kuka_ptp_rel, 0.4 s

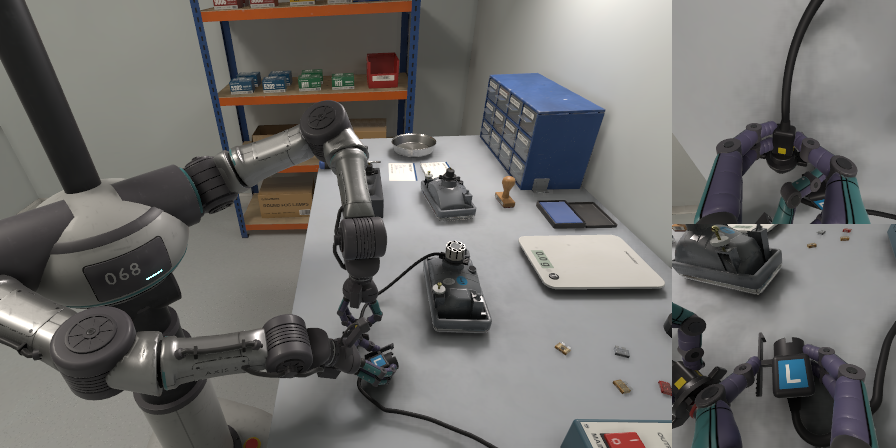R joints 77 -20 87 42 -90 -27 78, 407 232 25, 31 76 -58, 93 -37 1, 33, tips 0 -24 95, 8 20 97, -8 22 97. L joints 129 53 33 105 111 60 64, 332 258 29, 0 -6 -100, 87 50 -3, 11, tips 0 11 95, 8 -11 97, -8 -11 96. Torso joints 231. Camera 659 -64 528, -64 55 -54, 68 73 -5

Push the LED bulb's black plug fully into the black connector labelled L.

R: PTP_REL {A1 3.56, A2 5.80, A3 -4.32, A4 11.18, A5 -6.01, A6 1.58, A7 12.02}
R: GRIP(17.9)
R: SET_thumb({thumb_x 0.0, thumb_y 4.6, thumb_z -5.0})
R: SET_index({index_x 0.0, index_y -4.0, index_z -3.0})
R: SET_middle({middle_x 0.0, middle_y -3.9, middle_z -2.8})
L: PTP_REL {A1 -3.55, A2 -0.18, A3 3.40, A4 -7.98, A5 3.98, A6 4.01, A7 -18.73}
L: GRIP(0.3)
